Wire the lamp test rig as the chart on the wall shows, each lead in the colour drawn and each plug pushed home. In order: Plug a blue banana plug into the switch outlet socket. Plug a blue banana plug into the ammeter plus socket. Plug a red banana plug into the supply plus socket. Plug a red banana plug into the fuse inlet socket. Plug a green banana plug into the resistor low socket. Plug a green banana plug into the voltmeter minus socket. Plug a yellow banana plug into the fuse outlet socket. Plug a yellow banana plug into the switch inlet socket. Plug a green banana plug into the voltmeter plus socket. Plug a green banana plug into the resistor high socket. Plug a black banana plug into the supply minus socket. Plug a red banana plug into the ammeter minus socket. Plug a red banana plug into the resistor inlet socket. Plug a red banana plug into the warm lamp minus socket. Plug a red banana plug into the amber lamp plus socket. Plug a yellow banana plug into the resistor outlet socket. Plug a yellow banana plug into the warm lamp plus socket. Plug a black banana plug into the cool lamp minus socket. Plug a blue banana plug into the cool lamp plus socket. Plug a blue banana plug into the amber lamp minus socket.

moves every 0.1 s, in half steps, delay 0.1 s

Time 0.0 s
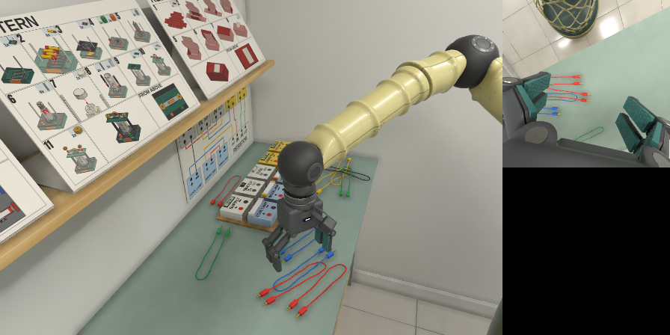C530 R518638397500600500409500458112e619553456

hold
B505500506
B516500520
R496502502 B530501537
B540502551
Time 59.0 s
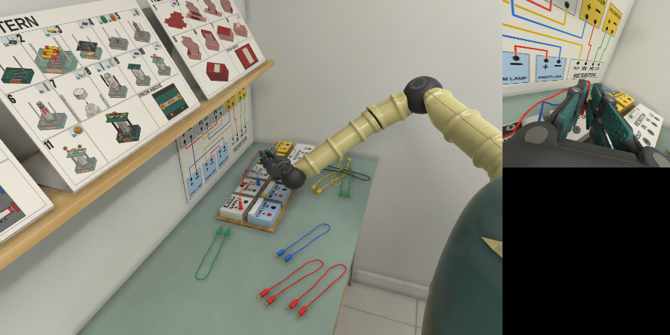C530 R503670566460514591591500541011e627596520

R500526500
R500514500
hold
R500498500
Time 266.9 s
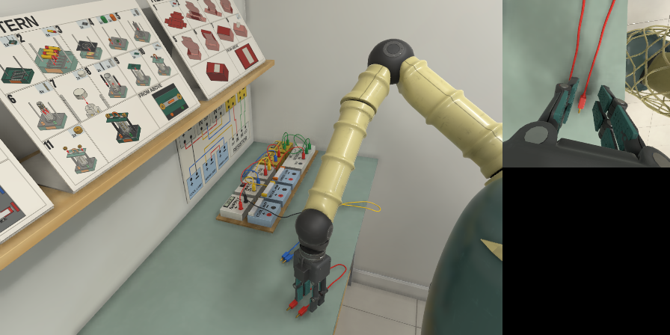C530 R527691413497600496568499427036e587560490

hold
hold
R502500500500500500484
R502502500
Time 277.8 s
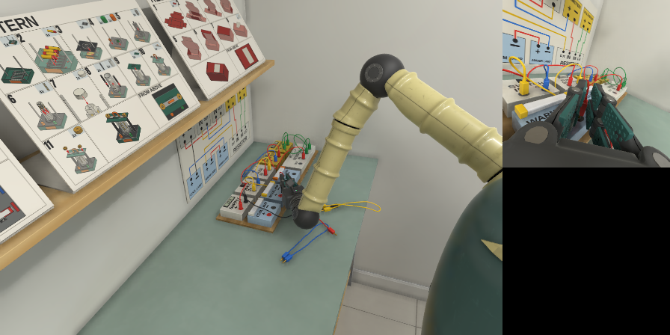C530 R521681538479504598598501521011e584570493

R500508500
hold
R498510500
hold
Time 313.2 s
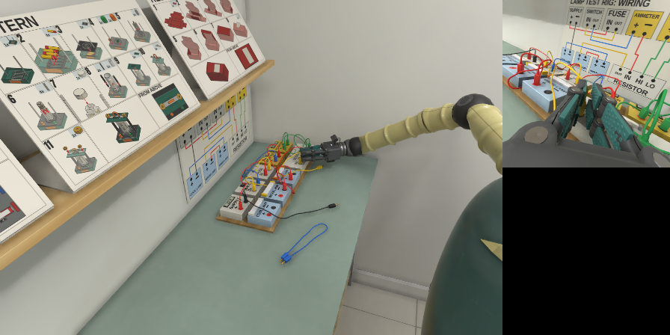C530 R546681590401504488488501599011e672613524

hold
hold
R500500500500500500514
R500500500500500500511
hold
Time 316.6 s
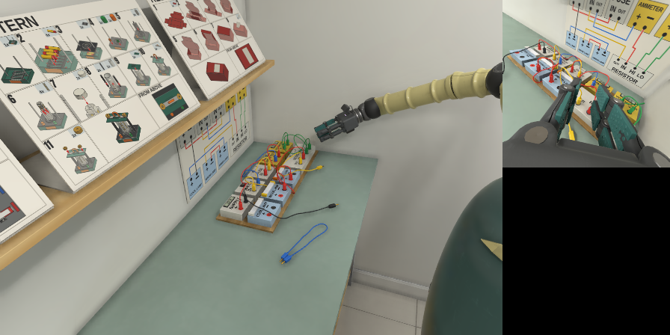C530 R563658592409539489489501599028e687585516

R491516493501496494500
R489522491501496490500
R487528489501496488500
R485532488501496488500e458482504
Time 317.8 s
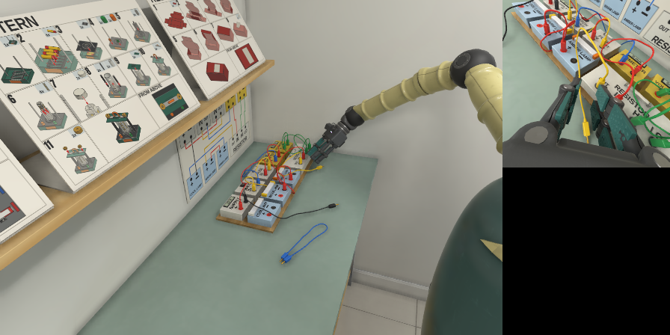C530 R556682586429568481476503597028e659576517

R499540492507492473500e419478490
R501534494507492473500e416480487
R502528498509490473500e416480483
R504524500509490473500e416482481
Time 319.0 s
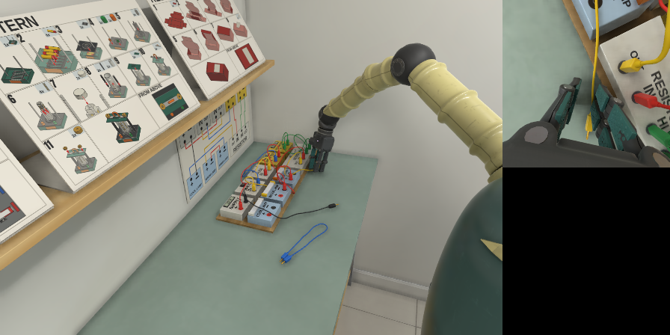C530 R558694588480597489459502591028e609567505

R497488506510494483500e451496475
R497488506508496485500e455498477
R498488504507496489500e464498480
R498488504505496491500e470498483
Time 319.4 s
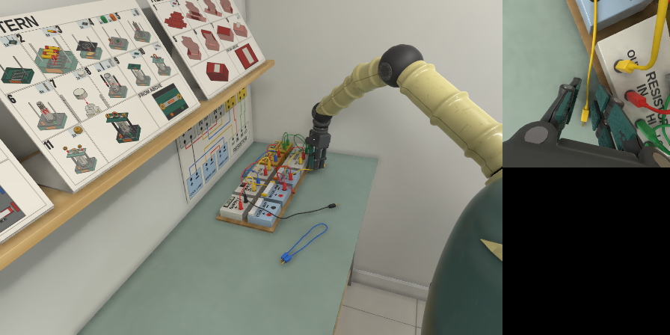C530 R558692589492600495456500590028e598566500

R498490504505498491500
R496494502503498494500
R498498500
hold
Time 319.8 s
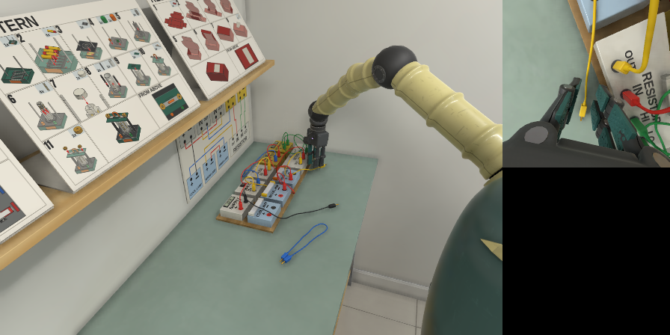C530 R557690590497600498454500589028e593566497

hold
hold
R507500505500496500497
R515502512500490500494
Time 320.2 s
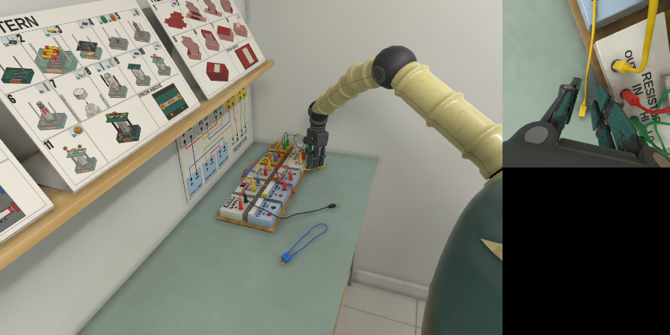C530 R558690590497600498453500588028e593566497

R518504514500488500500
R515504512500490500500
R509500507
R502498502
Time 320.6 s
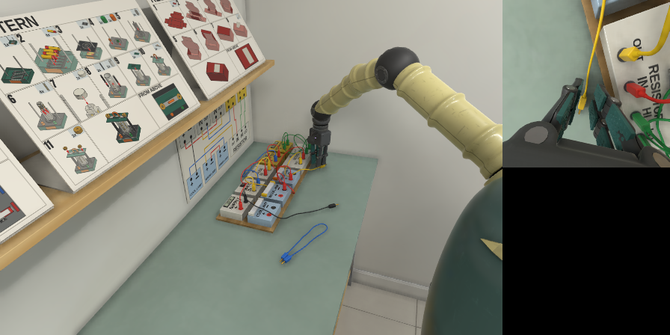C530 R561691593497600498447500585022e596567499

hold
hold
R500502498
R500504498
R500508500
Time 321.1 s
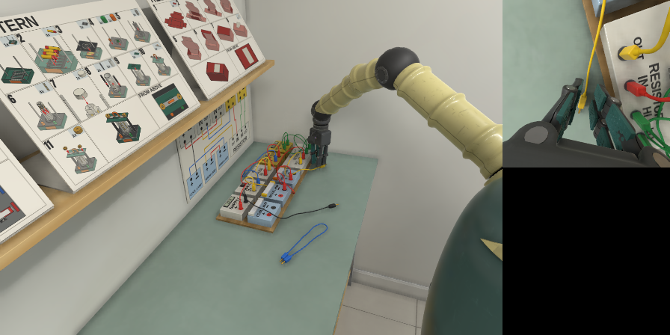C530 R561691593497600498447500585022e596567499

R498508500
R498508498
R500508498
R500510498
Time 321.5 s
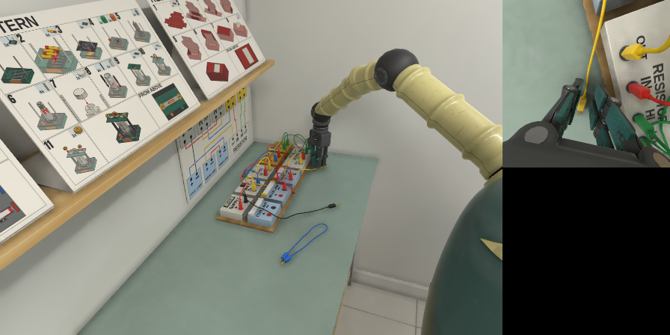C530 R561693593497600498447500585022e596569500

R500510500
R500510500
R500508500
R500508498
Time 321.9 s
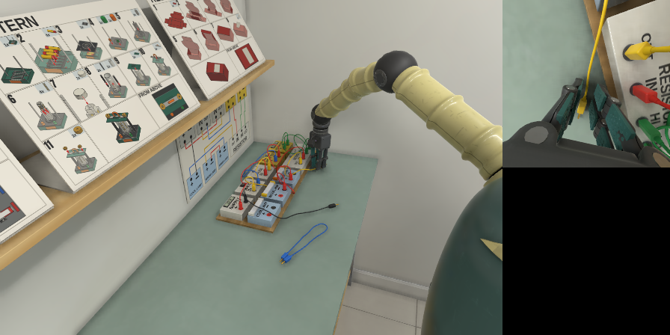C530 R561696593497600498447500585022e595570501

R500508498
R500510498
R500508500
R500500500
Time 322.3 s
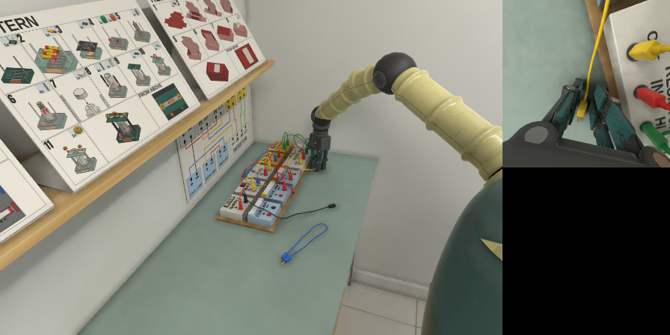C530 R561697593497600498447500585022e595571501

hold
hold
hold
hold
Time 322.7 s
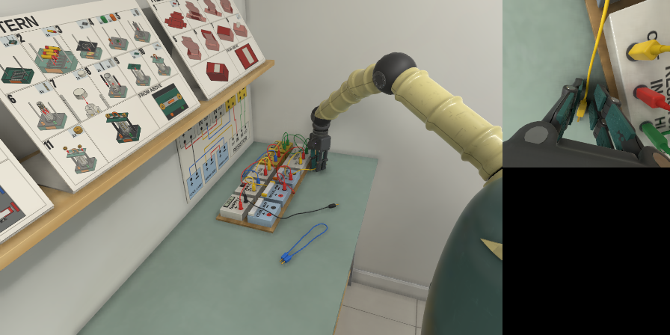C530 R561697593497600498447500585022e595571501

hold
R500500498500498500478
hold
hold
R498498500
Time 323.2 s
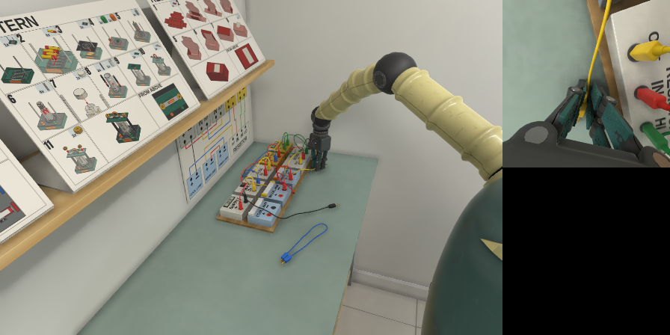C530 R561697593497600498446500584011e595571501

hold
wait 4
R502500500
hold
hold
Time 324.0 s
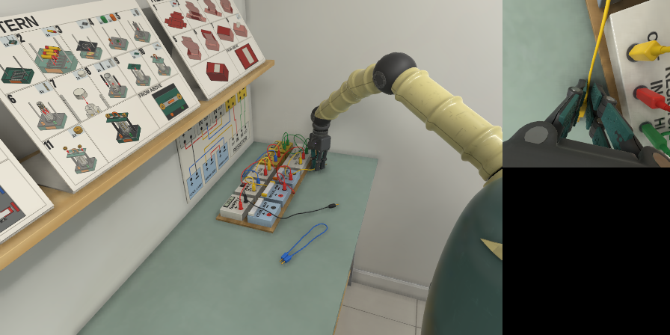C530 R561697593497600498446500584011e595571501

R500496498
R500482498
R500462498
R493436495498502504500
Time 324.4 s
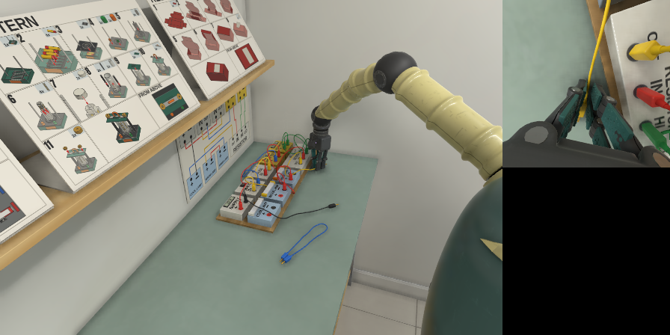C530 R561695593497600498446500584011e596568500

R484416486493504511500
R472406467488506519500
R461408452483510528500
R452420441478512537500
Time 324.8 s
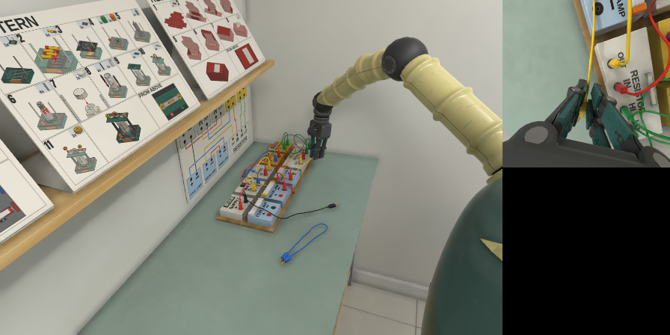C530 R557676588486599493449499586011e604555496

R447436433475514545500
R446452431475516549500
R446462429475516551500
R446470427477514551500
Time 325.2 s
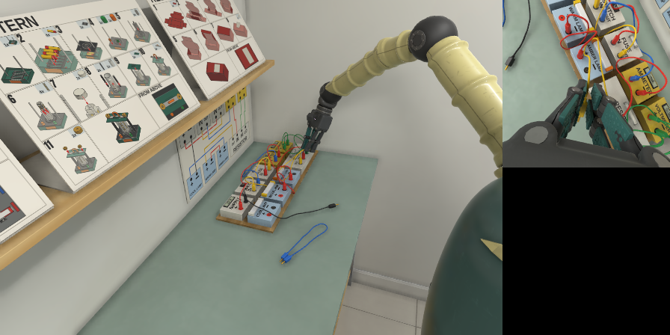C530 R547664576458589481458499591011e618548497

R446476425479516552500
R450484425482516554500
R454490424482516554500
R454496426483514552500e620582550
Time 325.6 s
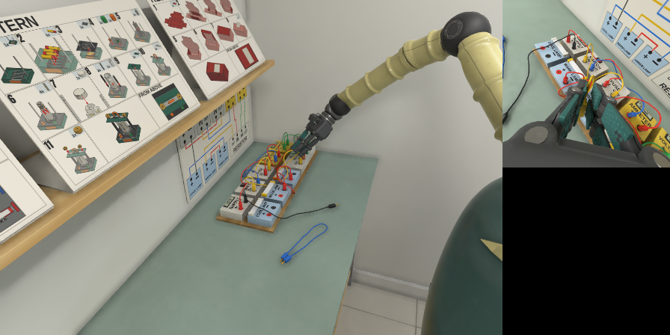C530 R535659559426563477469499595011e643549504

R454504428485514552500e602602552
R454514426488514554500e590624553
R458524426489516551500e563632548
R467542437492514543500e536630540
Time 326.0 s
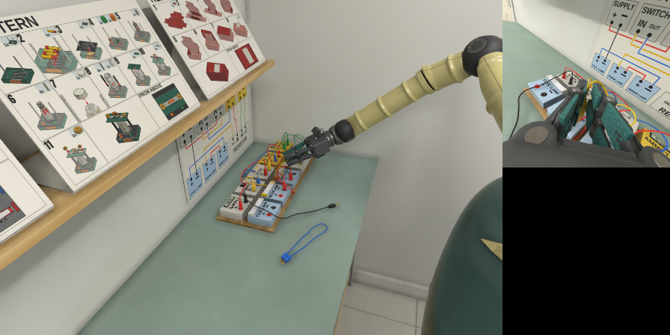C530 R524660543406528480479500598011e664570515

R474556448496510535500e516624535
R486560467497508524500e501598524
R494558483497504514500e492568515
R499546492
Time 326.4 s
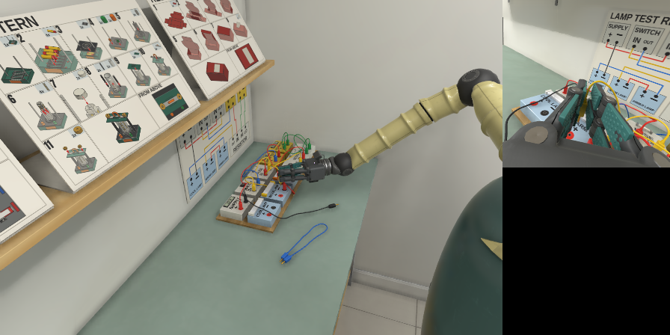C530 R518672532401501488488500599011e668597522

R500532496
R500516498
hold
R500500498
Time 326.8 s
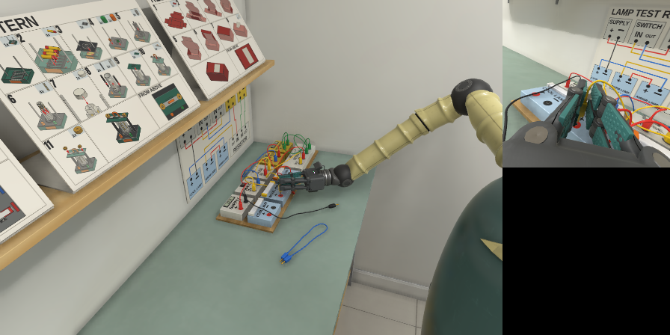C530 R518677531401500488488500599011e667600523

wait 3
R500500498
R500502496
R500504496
R500504498
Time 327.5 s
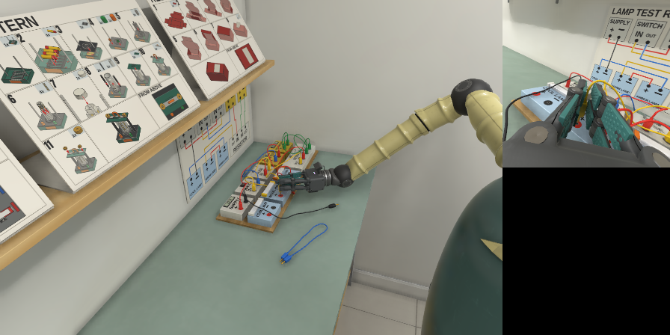C530 R518678531401500488488500599011e666601523

R500504498
R500504498
hold
R500502498
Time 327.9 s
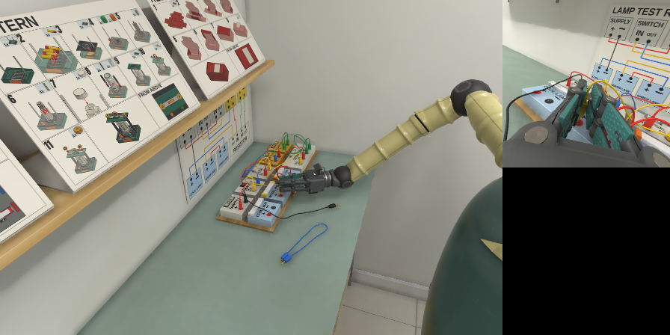C530 R518679531401500488488500599011e666601523

R500504498
R500506498
R500510498
R500512498
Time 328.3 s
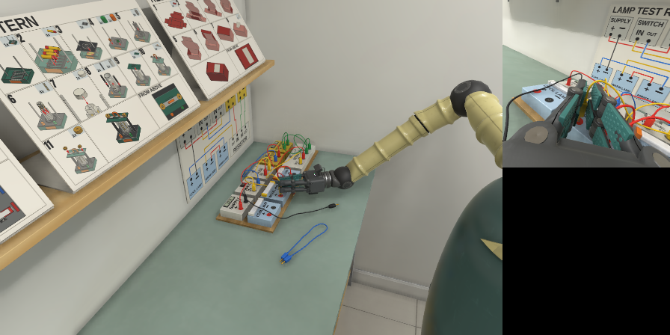C530 R518680531401500488488500599011e666602523

R500512498
R500510498
R500512498
R498514498
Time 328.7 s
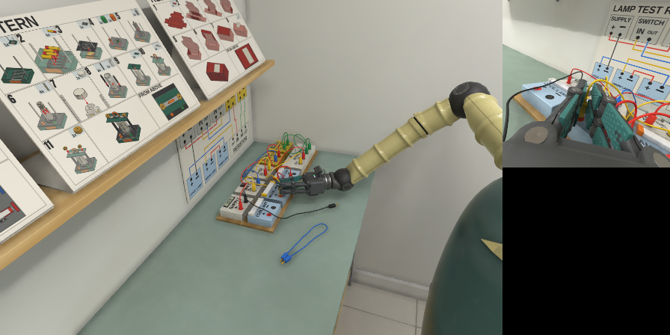C530 R519681531401499488488500599011e665603523

R498514498
R498512498
R498514498
R498516498
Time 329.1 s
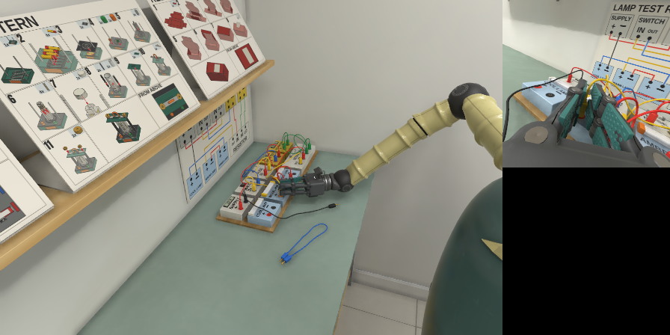C530 R519682531401499488488500599011e665604524

R498502500500500498500
hold
hold
R498502498
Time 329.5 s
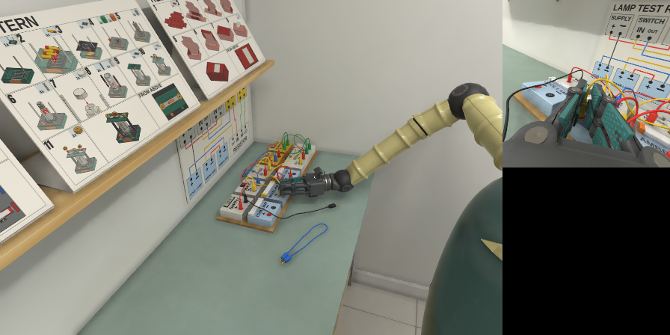C530 R519682531401499488488500599011e665604523

hold
hold
R500500500
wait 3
R498500498500500500514
R498500498500500500511
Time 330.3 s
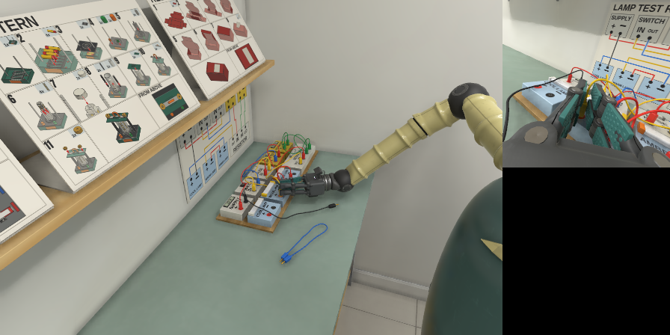C530 R519682531401499488488500599011e665604523

hold
R500498500
hold
R504498498
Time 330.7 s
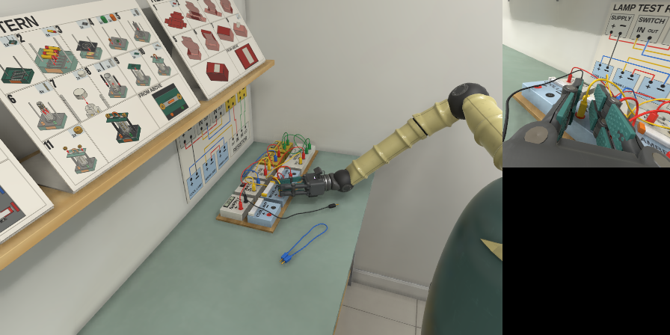C530 R519682531401499488488500599022e665604524

R510498497500500498500
R522494500
R536486502
R551478505501500494500
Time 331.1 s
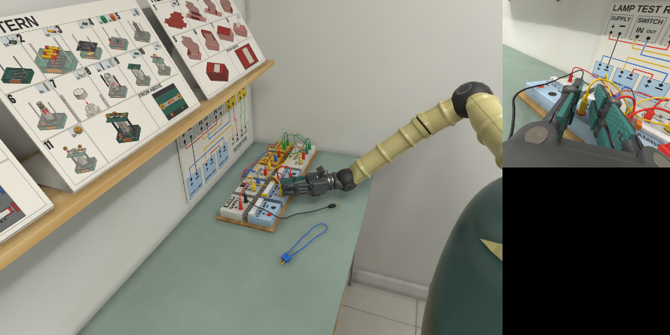C530 R523681531401500488488500599022e670602523

R559470504503500488508
R553450502502500480500e582458475
R540432502503500472514e587454469
R526428503505498467500e557438470
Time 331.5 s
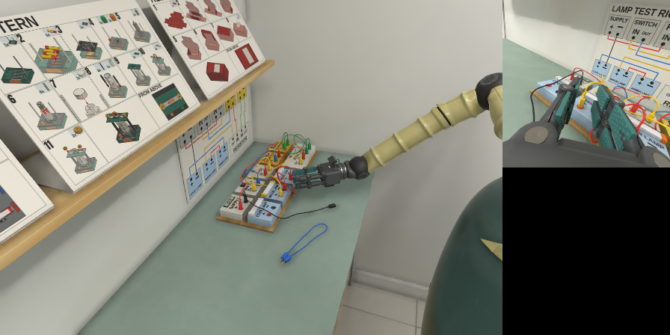C530 R534673532401512489489500599034e683596519

R512434503503498470500e521416472
R502452502503500476500e492414477
R500470500502500482500e478426480
R500484500501500490500e481452488
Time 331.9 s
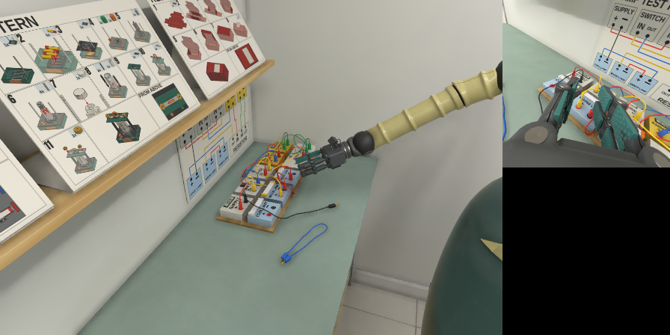C530 R537661532406531489488500599036e690580513

Re489480495
R498500500
hold
hold
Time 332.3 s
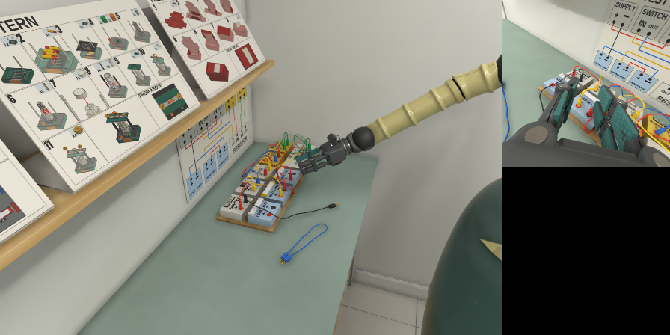C530 R537660533406534489489500599036e688574512

hold
hold
R498500498
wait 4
R498502500502502498500
R494506505504504496500
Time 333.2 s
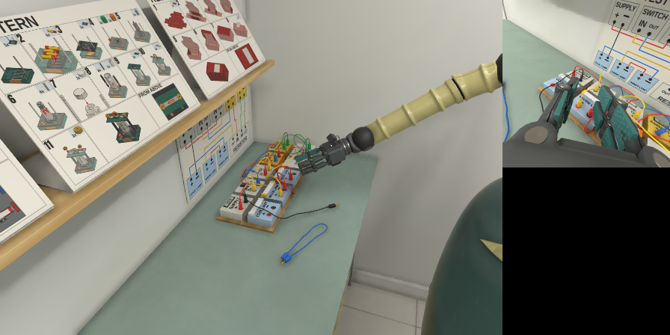C530 R537660533407534489489500599036e688574512

R489512509505506491500e480486500
R485518514509508487500e468476499
R485524514512510485500e464474500
R488530515514510480500e460472498
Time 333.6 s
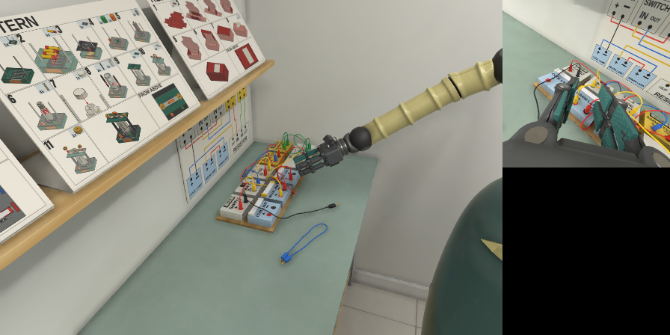C530 R534663535409541496494495600036e681570512

R490536517513510474500e451470497
R494542517515512468500e445468496
R501546512516510464500e441462492
R511548505516506460500e436460489
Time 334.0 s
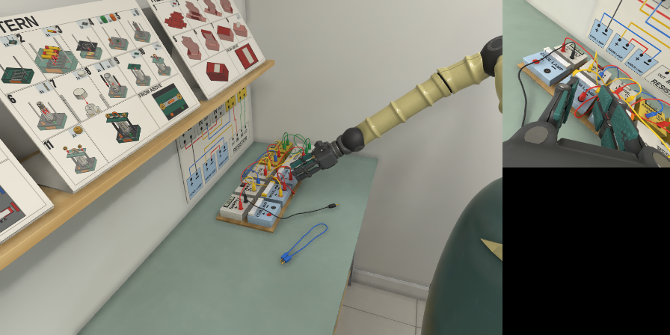C530 R533671539417556507499487599036e673565511

R516548500513504454500e434462487
R525548493511502453500e432458483
R533546484507500451500e427458480
R538540478505496449500e427460478
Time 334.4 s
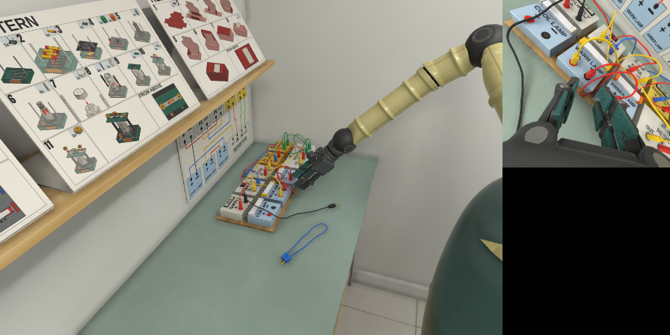C530 R536682539439578515496477597036e659557508

R543534469501494450500e429464477
R545526465497492452500e433466475
R542518461493490456500e437470474
R540512458492490461500e443474476
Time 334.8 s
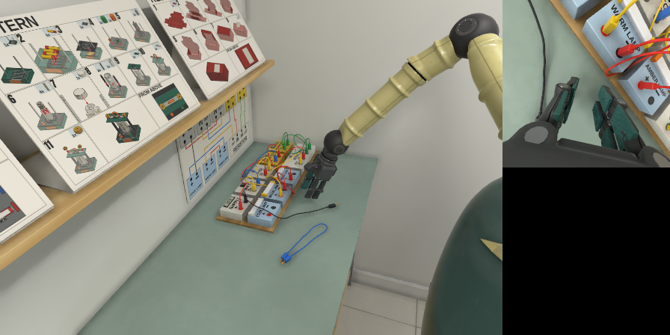C530 R547690532474596514482481596036e641547502

R536506458490492465500e449478477
R532504462489492469500e456482481
R527502467489492475500e462486484
R519498474492494483500e472490487
